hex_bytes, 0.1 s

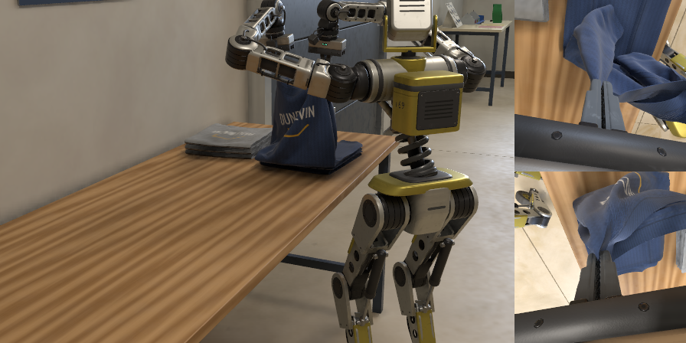R 218 317 2137, -3 99 14, -91 -9 41, 3. L 73 314 2207, 13 99 7, 90 -9 -43, 1. Base. Camera 1457, 0 29 96, 100 1 0

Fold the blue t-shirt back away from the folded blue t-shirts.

8348037DE81082A805F907BD80B7E57FF7BD7F9FBD800800800
